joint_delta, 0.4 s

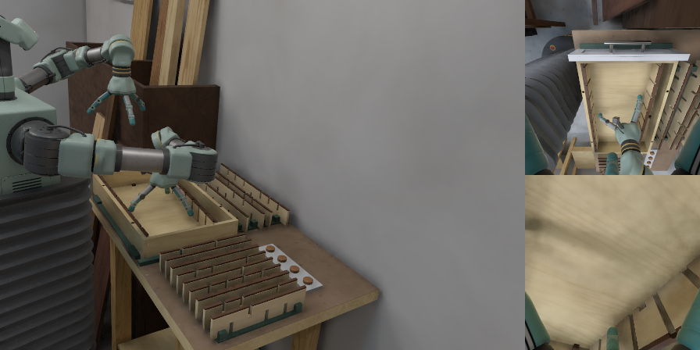R joints 83 30 -93 109 -130 103 -121, 454 -109 19, 0 0 -100, 98 -21 0, 142, tips 0 -109 127, 94 54 130, -94 55 129. L joints 104 34 -76 104 -125 137 39, 454 151 265, 1 0 -100, 95 30 1, 142, tips 0 109 127, 95 -55 129, -95 -55 129. Torso joints 367. Base. Camera -367 -1246 715, 70 61 -37, 68 -72 11

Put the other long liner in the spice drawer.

R492499496497494492502500t500500500i501501498m499501499 Lt500500500i501499499m499499499 B500500500
